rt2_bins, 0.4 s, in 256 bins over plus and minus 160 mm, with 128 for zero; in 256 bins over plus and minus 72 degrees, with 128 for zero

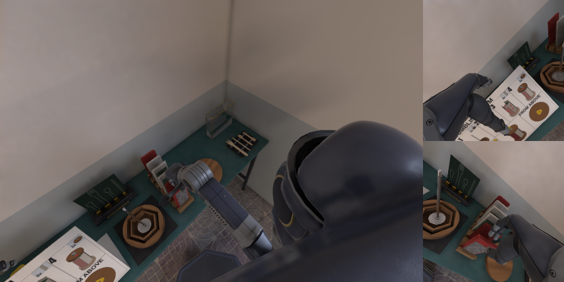R 404 -97 230, -1 0 -100, 98 21 -1, 23, tips 15 28 124, 24 65 125, 6 66 125, -10 40 66, -21 39 60. L 341 359 344, 0 0 -100, -100 -1 0, 96, tips 15 12 123, 21 -106 124, 4 -106 125, -13 -107 122, -28 -104 102. Base. Camera 94 -41 885, 50 -34 -79, -56 -83 0

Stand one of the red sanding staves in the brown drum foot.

0 129 128 108 128 127 128 193 128 128 128 128 128 128 128 128 128 128 128 128 128 128 128 128 128 128 128 128 128 0 128 128 128 128 128 128 128 128 128 128 128 128 128 128 128 128 128 128
